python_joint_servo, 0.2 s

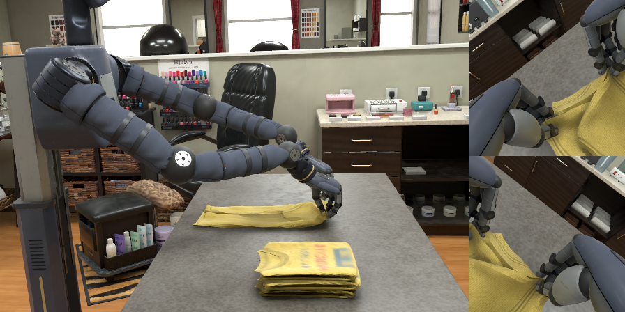R joints 49 2 -41 49 21 -48 29, 722 -25 52, 6 17 -98, 99 11 8, 0, tips 15 36 125, 22 51 126, 4 50 125, -12 47 122, -28 49 109. L joints 64 20 -79 50 67 -33 17, 723 106 51, 3 -18 -98, -95 30 -8, 0, tips 15 -37 126, 22 -52 126, 3 -52 126, -13 -47 121, -27 -49 109. Torso joints 754. Base. Camera 510 -1404 543, -3 97 -23, 100 3 -4
right.servo_j([0.864, 0.032, -0.717, 0.858, 0.366, -0.846, 0.499])
right.gripper.move(0.000)
right.move_thumb(0.015, 0.036, 0.125)
right.move_index(0.022, 0.051, 0.126)
right.move_middle(0.004, 0.050, 0.125)
right.move_ring(-0.012, 0.047, 0.122)
right.move_little(-0.028, 0.049, 0.109)
left.servo_j([1.109, 0.349, -1.378, 0.872, 1.175, -0.573, 0.297])
left.gripper.move(0.000)
left.move_thumb(0.015, -0.037, 0.126)
left.move_index(0.022, -0.052, 0.126)
left.move_middle(0.003, -0.052, 0.126)
left.move_ring(-0.013, -0.047, 0.121)
left.move_little(-0.027, -0.049, 0.109)
torso.move(0.754)
base.move(0.000, 0.000, 0.000)

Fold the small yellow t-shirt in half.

right.servo_j([0.860, 0.035, -0.718, 0.865, 0.360, -0.842, 0.503])
right.move_thumb(0.017, 0.060, 0.115)
right.move_index(0.020, 0.037, 0.120)
right.move_middle(0.004, 0.044, 0.122)
right.move_ring(-0.013, 0.048, 0.121)
left.servo_j([1.111, 0.345, -1.376, 0.865, 1.179, -0.574, 0.291])
left.move_thumb(0.017, -0.064, 0.115)
left.move_index(0.020, -0.038, 0.120)
left.move_middle(0.004, -0.044, 0.122)
